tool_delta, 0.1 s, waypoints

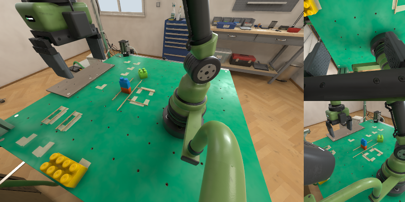R -168 106 243, 0 100 0, 36 0 93, 94. Camera 409, 0 71 71, 100 0 0

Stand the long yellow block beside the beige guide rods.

hold
